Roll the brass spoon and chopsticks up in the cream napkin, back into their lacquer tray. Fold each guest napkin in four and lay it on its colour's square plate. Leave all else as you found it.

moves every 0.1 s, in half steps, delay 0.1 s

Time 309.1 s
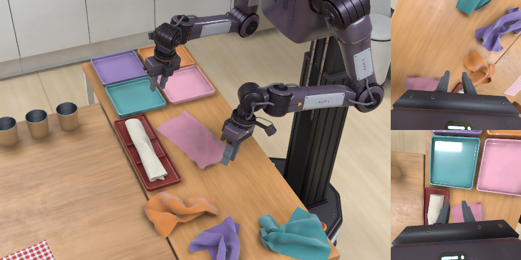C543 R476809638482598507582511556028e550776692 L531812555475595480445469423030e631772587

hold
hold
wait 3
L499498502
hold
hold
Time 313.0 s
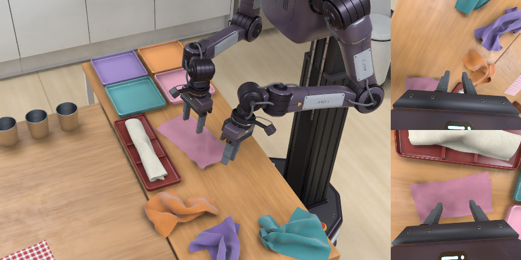C543 R506826609491600496442498582066e552776683 L530812555476595480444469423030e630772587

R504544495504494491500
R499532502502498495500
R500518504502500496500
hold
hold
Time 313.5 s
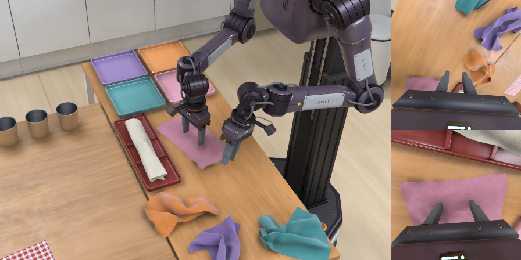C543 R506837607499600501438499578066e546775680 L530812555476595480444469423030e631772587

hold
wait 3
R502500501
hold
R499500502
R499500502
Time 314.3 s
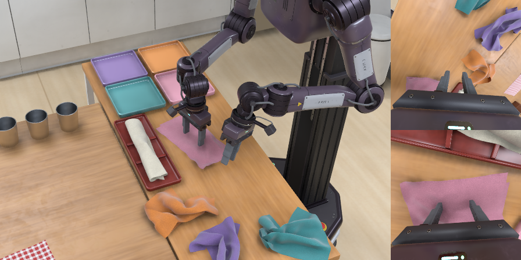C543 R507837607499600501438499578066e546775680 L530812555476595480444469423030e631772587

hold
R501500503
R502500505
R503500508
R505500509
R507500510
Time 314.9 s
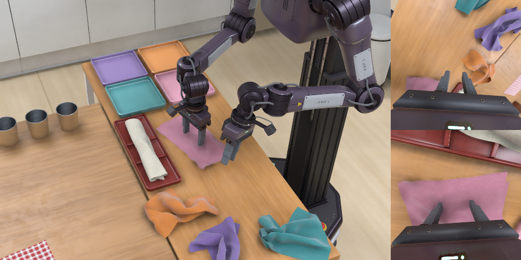C543 R507837608499600501438499578066e546775681 L530812555476595480444469423030e631772587

R506500511
R506500511
R506500511
R506502511
R505502509
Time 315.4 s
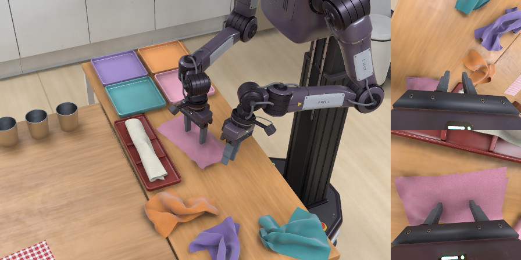C543 R508838610499600501438499578066e548776683 L530812555476595480444469423030e631772587

R503500508
R503500508
R504500506
R503500503
hold
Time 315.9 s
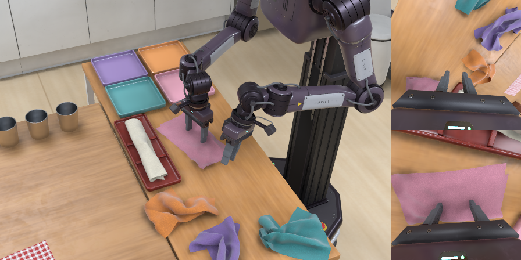C543 R509838612499600501438499578066e549776685 L530812555476595480444469423030e630772587

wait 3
R502500501
R502502501
R501504503
hold
R499500502
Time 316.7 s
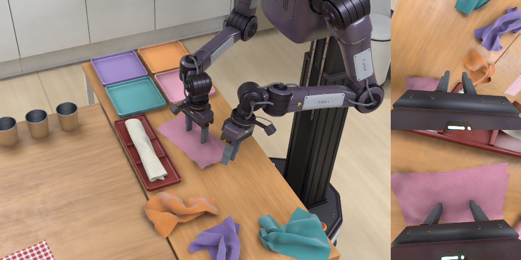C543 R509839612499600501438499578066e548776685 L530812555476595480444469423030e630772587

R501502503
hold
R504502506
R505502509
R506502511
R506502511
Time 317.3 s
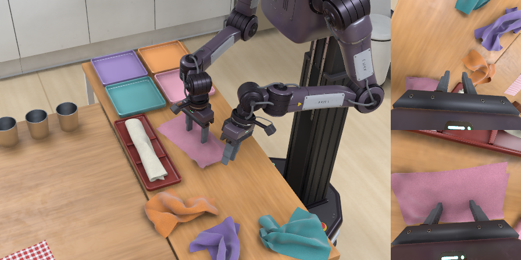C543 R509839613499600500438499578066e549776686 L530812555476595480444469423030e630772587

R508502512
R508502512
R506502511
R506502511
R506502511
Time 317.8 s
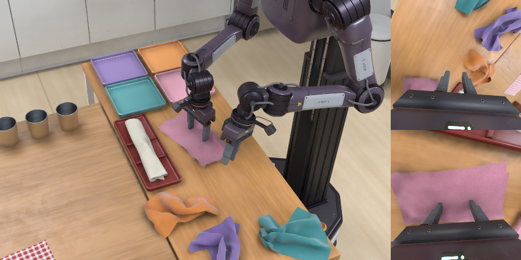C543 R511839615499600500438500578066e550776687 L530812555476595480444469423030e630772587

R506502511500500500500
R505502509
R504502506
hold
hold
R503492503498500505500
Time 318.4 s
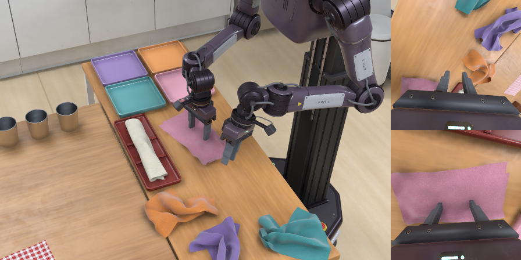C543 R511839616499600500438500579066e551776689 L530812555476595480444469423030e630772587

R502482501493500510534
R492476492492500509500
R481476483492500508500
R474484475495502507500
R469494471
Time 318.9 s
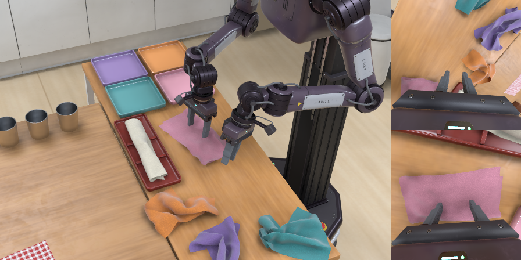C543 R509835614493600495438500579066e549776692 L530811555476595480444469423030e630772587

R468498469500500500500
R471496467
R472496468
R472498470
R475508476
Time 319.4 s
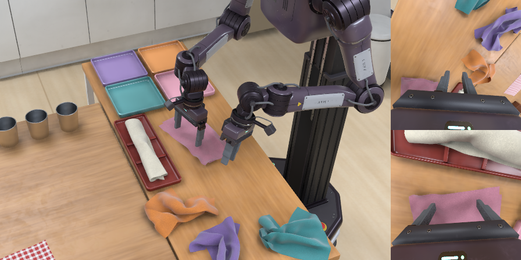C543 R502834606492599494439499579100e541774684 L530812555476595480444469423030e630772587

R482518481
R491522492
R497518501
hold
hold
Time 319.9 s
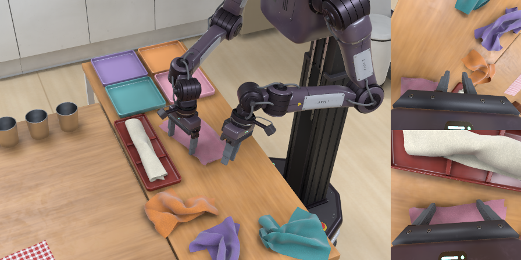C543 R496838601492599494439499579100e535772681 L530812555476595480444469423030e631772587

R502500501
hold
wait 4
R501500503
hold
R501502503
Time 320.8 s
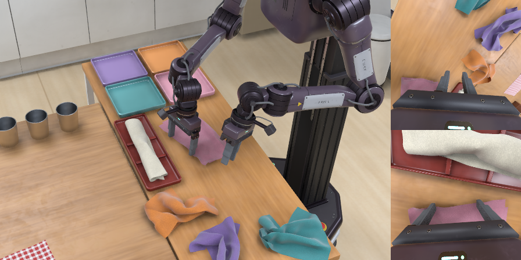C543 R497839601491599494439500579100e534772682 L530812555476595480444469423030e631772587

hold
R501502503
R502502505
R504502506
R505502509
